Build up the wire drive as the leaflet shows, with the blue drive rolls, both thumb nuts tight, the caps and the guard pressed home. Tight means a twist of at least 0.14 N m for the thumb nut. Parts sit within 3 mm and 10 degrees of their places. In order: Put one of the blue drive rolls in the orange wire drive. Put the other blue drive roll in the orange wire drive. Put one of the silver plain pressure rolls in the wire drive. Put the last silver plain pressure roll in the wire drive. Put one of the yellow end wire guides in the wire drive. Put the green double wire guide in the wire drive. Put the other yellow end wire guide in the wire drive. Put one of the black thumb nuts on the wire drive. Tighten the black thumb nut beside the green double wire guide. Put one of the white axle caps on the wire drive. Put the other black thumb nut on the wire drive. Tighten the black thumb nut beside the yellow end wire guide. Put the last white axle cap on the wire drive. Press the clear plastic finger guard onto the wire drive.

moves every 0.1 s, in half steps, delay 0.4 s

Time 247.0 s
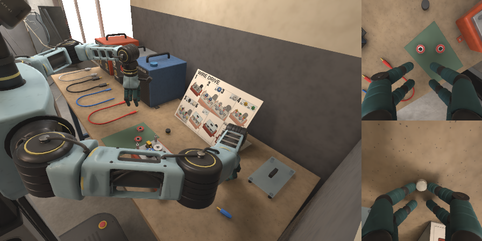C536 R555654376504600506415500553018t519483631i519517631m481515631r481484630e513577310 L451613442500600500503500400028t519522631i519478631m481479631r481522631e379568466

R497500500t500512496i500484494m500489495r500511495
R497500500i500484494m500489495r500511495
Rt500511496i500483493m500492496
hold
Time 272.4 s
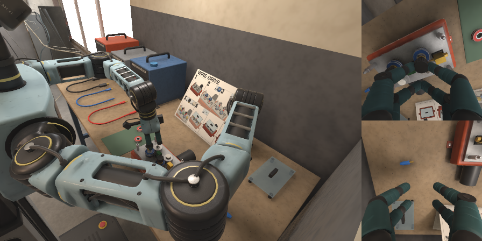C536 R546613355499600499432500573040t519472631i519528631m481528631r481472631e509562287 L482625385513599504472499596017t519516629i519483631m481494626r481504626e423570439

L496500501
L496502501
hold
L497502500
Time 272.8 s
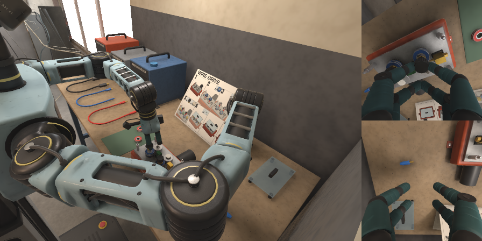C536 R546613355499600499432500573040t519472631i519528631m481528631r481472631e509562287 L482625385513599504472499596017t519516630i519483630m481494626r481504626e423570439

L498502501
L498504501
L497502502
hold
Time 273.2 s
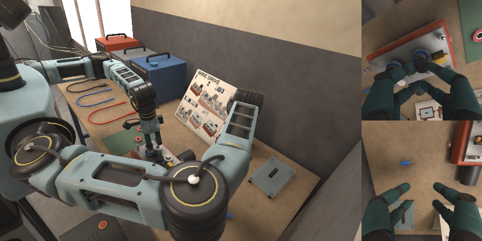C536 R546613355499600499432500573040t519472631i519528631m481528631r481472631e509562287 L482625385513599504472500596017t519516630i519484630m481494626r481504626e423571439

hold
L496502501
L496504501
L496506501
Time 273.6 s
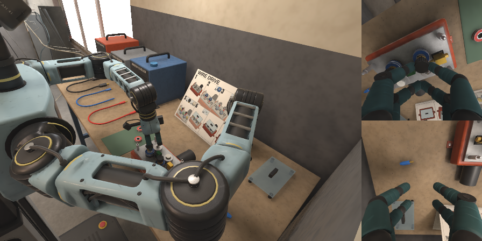C536 R546613355499600499432500573040t519472631i519528631m481528631r481472631e509562287 L482626385513599504472500596016t519516630i519483630m481494626r481504626e423571439

L496506501
hold
R496498501
hold
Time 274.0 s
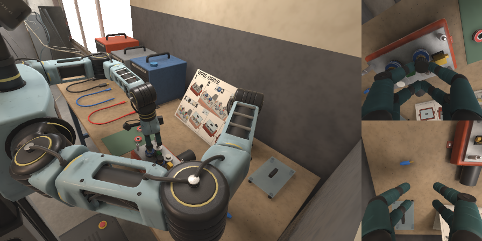C536 R546613354499600499432500573040t519472631i519528631m481528631r481472631e509562287 L482627385513599504472500596016t519516630i519483630m481494626r481504626e423571439

hold
L497502500500510500500
L497504500500520500500
L498504497499534498500
L499504496499546498500
L498504494499552498500
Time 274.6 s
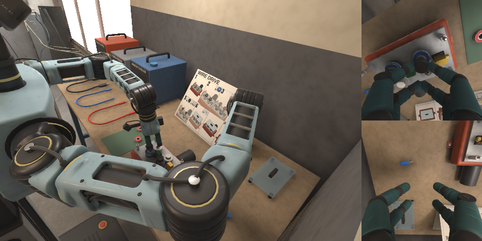C536 R546613354499600499432500573040t519472631i519528631m481528631r481472631e509562287 L482627384513599504473499596016t519516630i519483630m481494626r481504626e423571439

L498504494500556500500
L498504494500558500500
L497504492500558500500
L497502492499558498500
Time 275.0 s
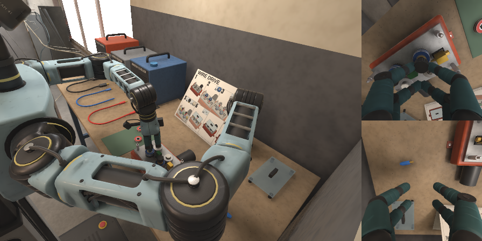C536 R546613354499600499432500573040t519472631i519528631m481528631r481472631e509562287 L483627384514599502491500600016t519516630i519483630m481494626r481504626e423571439

L497502492499558498500
L495502494499558498500
L494502495500558500500
L494502495500558500500
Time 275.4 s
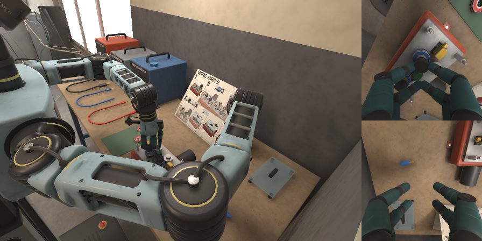C536 R546613354499600499432500573040t519472631i519528631m481528631r481472631e509562287 L483627382513599497526499597016t519516630i519483630m481494626r481504626e422572439

L494502495500558500500
L492502496499558498500
L492500496497558500500
L492502496498558501500
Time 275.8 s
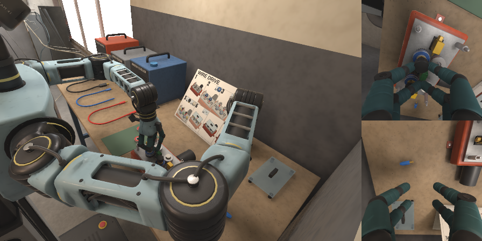C536 R546613354499600499432500573040t519472631i519528631m481528631r481472631e509562287 L482627380512599493555499584016t519516630i519483630m481494626r481504626e422572440

L490502497500558500500
L490502497500558500500
L490502497499558498500
L489502498500558500500
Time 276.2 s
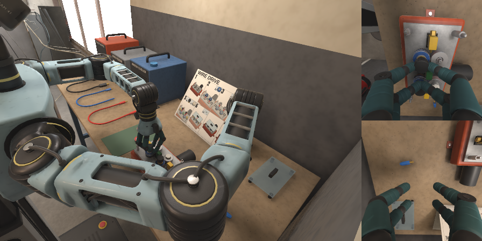C536 R546613354499600499432500573040t519472631i519528631m481528631r481472631e509562287 L481627379509599489578500562016t519516630i519483630m481494626r481504626e422573440

L489502498500558500500
L489502498498558501500
L490502500498558501500
L490502500498558501500
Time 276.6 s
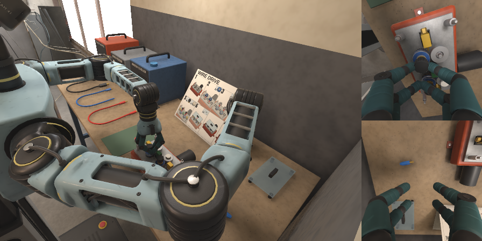C536 R546613354499600499432500573040t519472631i519528631m481528631r481472631e509562287 L479627378505599487594499535016t519516630i519483630m481494626r481504626e422574439

L488504501500558500500
L490502503500558500500
L490502503500558500500
L490502503500558500500
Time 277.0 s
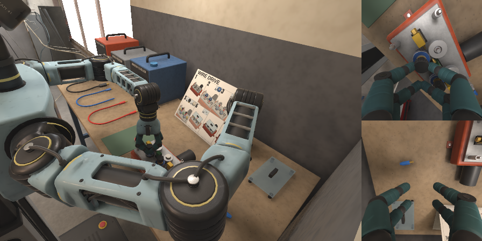C536 R546613354499600499432500573040t519472631i519528631m481528631r481472631e509562287 L478627378501599486600500504016t519516630i519483630m481494626r481504626e423574439

L490502503498558501500
L491502504498558501500
L491502504498558501500
L492502506500558500500i501538475r500478485
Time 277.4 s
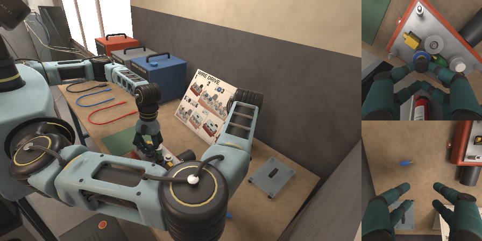C536 R546613354499600499432500573040t519472631i519528631m481528631r481472631e509562287 L476627378497599487597500476016t519516630i519483630m481494626r481504626e423574438

L492502506500558500500
L492502506500558500500
L492502506500558500500
L493502507500558500500
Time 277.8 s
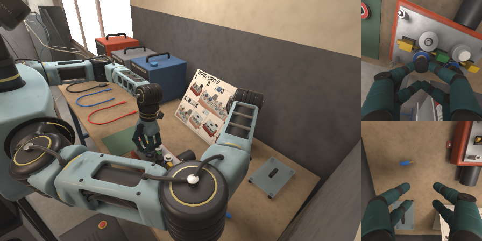C536 R546613355499600499432500573040t519472631i519528631m481528631r481472631e509562287 L475627379493599488585500447016t519516630i519483630m481494626r481504626e423574438

L493502507500558500500i501538474
L494502509500558500500i501538474
L494502509500558500500i501538475
L496502508501558502500i501538474
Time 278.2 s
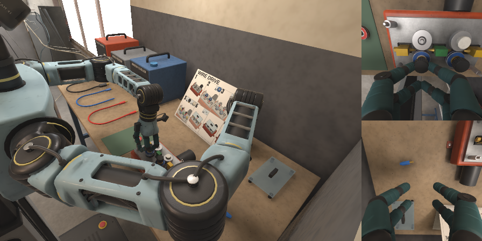C536 R546613355499600499432500573040t519472631i519528631m481528631r481472631e509562287 L474627380489599491560499420016t519516630i519483630m481494626r481504626e424574437

L497502510501558502500i501538474
L497502510501558502500i501538474
L497502510500558500500i501538474
L497504510500558500500i501538474
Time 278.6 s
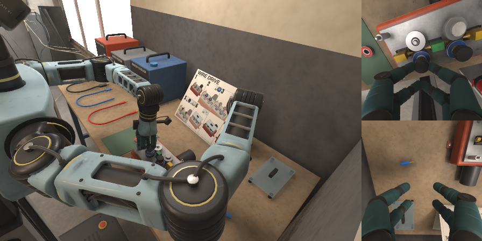C536 R546613355499600499432500573040t519472631i519528631m481528631r481472631e509562287 L473627382487599495532499405016t519516630i519483630m481494626r481504626e424574436

L497504510500558500500i501538474
L499504508500558500500i501538475
L500504510500558500500i501538475
L501504509500558500500i501538474
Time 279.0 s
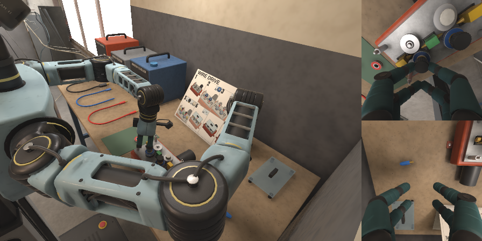C536 R546613354499600499432500573040t519472631i519528631m481528631r481472631e509562287 L473627383486599499505499400016t519516630i519483630m481494626r481504626e425573436

L501504509502558499500i501538474
L501502509503558500500i501538475
L504502509503558500500i501538475
L504502509501558502500i501538475
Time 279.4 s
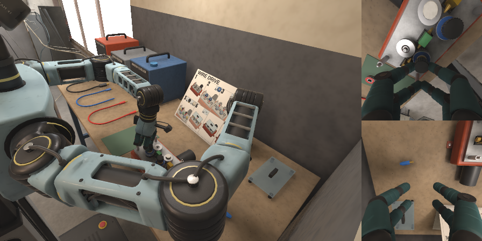C536 R546613355499600499432500573040t519472631i519528631m481528631r481472631e509562287 L473627385487599503470499405016t519516630i519483630m481494626r481504626e425572436

L505502506500558500500i501538475
L505502506500558500500i501538475
L505502506502558499500i501538475
L505502506502558499500i501538475
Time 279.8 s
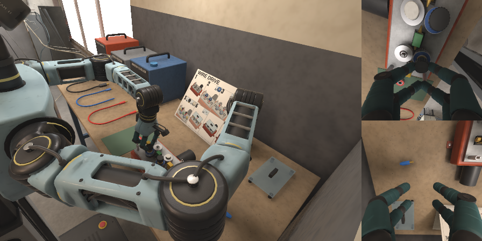C536 R546613354499600499432500573040t519472631i519528631m481528631r481472631e509562287 L474627386488599507444500417016t519516630i519483630m481494626r481504626e425572435

L506502505502558499500i501538475
L506502505500556500500i501538474
L505502504500556500500i501538475
L505502504500558500500i501538475
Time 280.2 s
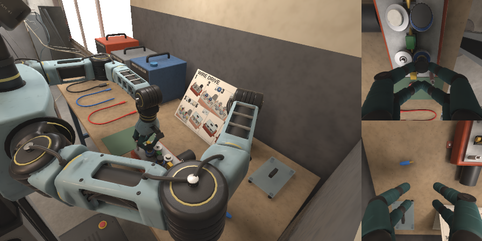C536 R546613355499600499432500573040t519472631i519528631m481528631r481472631e509562287 L475627387492599511419500442016t519516630i519483630m481494626r481504626e425571435

L505502504502558499500i501538475
L505502504502558499500i502538474
L506500501502558499500i502538474
L507500500500558500500i502538474
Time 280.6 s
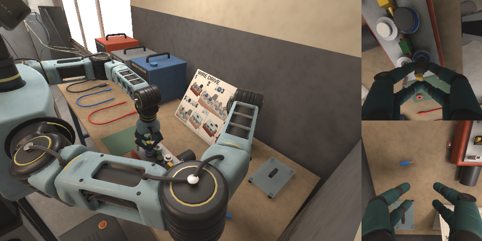C536 R546613355499600499432500573040t519472631i519528631m481528631r481472631e509562287 L476627388495599513405499470016t519516630i519483630m481494626r481504626e425570435

L507502500500558500500t499477489i502538474
L506502498500558500500i502538475
L508502497502558499500i502538475
L506500498500558497500i502538474
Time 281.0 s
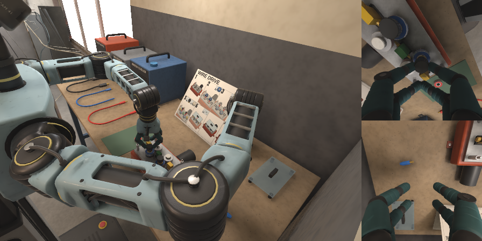C536 R546613354499600499432500573040t519472631i519528631m481528631r481472631e509562287 L478627388500599514400499502016t519516630i519483630m481494626r481504626e425569436

L506500498499556498500i502538474
L503500498500548500500i502538474
L503500498500538500500i501538474
L502500499500526500500i501538474
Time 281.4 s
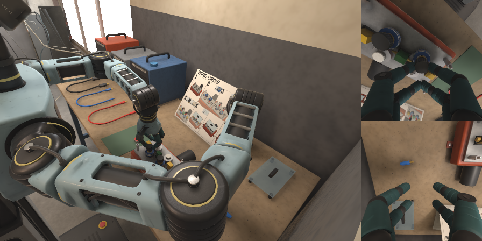C536 R546613355499600499432500573040t519472631i519528631m481528631r481472631e509562287 L479627388504599513406499533016t518516630i519483630m481494626r481504626e425569436

Li501538475
L497500500i501538475
Li501538474
hold
